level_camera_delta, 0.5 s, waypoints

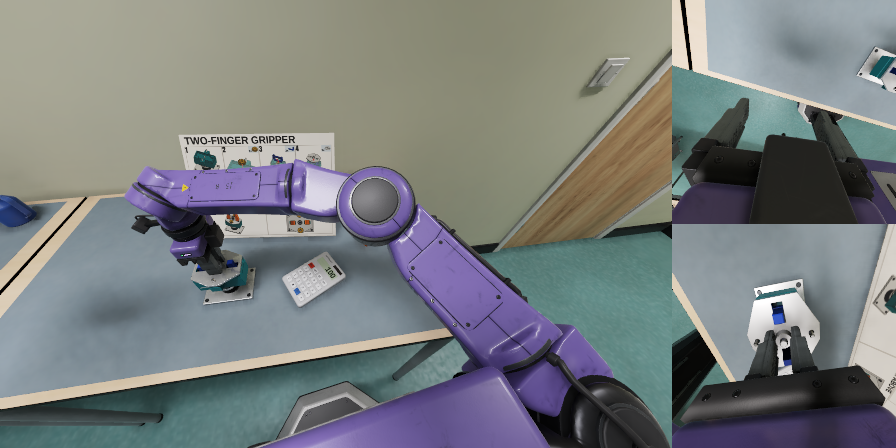R -277 445 276, 0 100 0, -15 0 99, 21. L -554 280 133, 0 100 0, 97 0 26, 94. Base. Head -15 48. Camera 1354, 0 74 67, 100 0 0

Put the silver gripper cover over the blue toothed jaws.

R500506500500500500514 L500500500
